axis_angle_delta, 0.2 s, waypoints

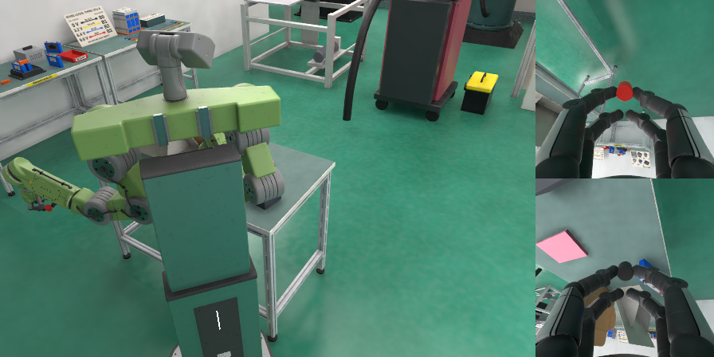R 523 -129 202, 48 0 -88, -23 96 -13, 17, tips 18 -15 147, 18 18 146, -18 9 144, -18 -9 144. L 418 523 219, 48 0 -88, -21 97 -12, 17, tips 18 16 146, 18 -17 146, -18 -9 144, -18 9 144. Base. Camera -1025 65 1182, 78 -23 -58, -30 -95 -3

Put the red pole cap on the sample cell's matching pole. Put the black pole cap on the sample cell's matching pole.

right position: -0.1 0.0 0.0; rotation: 0.41 -0.91 0.00 0.1; gripper: 0.2; thumb: 0.0 0.6 -0.2; index: 0.0 -0.8 -0.3; middle: 0.0 0.0 0.0; ring: 0.0 0.0 0.0
left position: -0.1 0.0 0.0; rotation: -0.20 -0.98 0.02 0.1; gripper: 0.2; thumb: 0.0 -0.5 -0.2; index: 0.0 0.8 -0.2; middle: 0.0 -0.1 0.0; ring: 0.0 0.1 0.0
base: 3.9 1.9 -1.3
